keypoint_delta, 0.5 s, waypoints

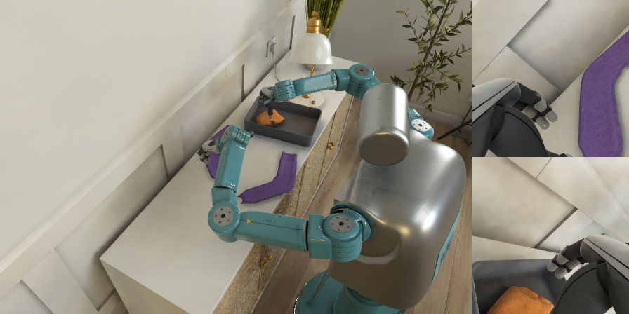R 126 952 1217, -5 99 16, -27 -17 95, 79, tips 15 0 125, 21 94 126, 4 94 126. L -81 974 916, -1 100 1, 83 2 -56, 47, tips 15 -16 124, 21 -78 125, 4 -78 125. Base. Camera 1063, 0 72 70, 100 0 0

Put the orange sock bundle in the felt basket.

R495573534528488448490521473t500491500i500508500m501509500 L500500500503500498496500503t500500500i500500500m500500500 B500500500
